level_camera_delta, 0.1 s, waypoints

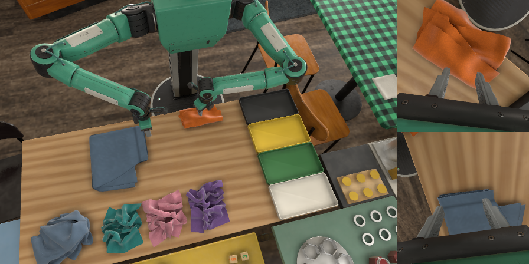R -194 1109 521, 0 100 0, 25 0 -97, 70. L 71 1205 661, 1 100 0, 76 -1 64, 46. Base. Camera 1293, 3 91 41, 100 -3 0

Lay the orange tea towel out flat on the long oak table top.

R447495492500500500500 L436526497501540500501 B500500500
